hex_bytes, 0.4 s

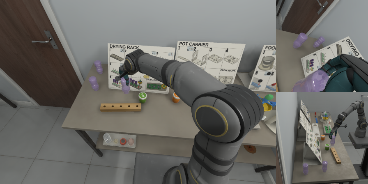R -67 461 466, 0 100 1, -47 -1 88, 41, tips 13 11 105, 18 64 105, 3 65 106. Base. Head 5 50. Camera 680, 0 77 64, 100 0 0

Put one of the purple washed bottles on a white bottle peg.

47F63C7B97F780B950ADC800800800800800800800800800800800800800800
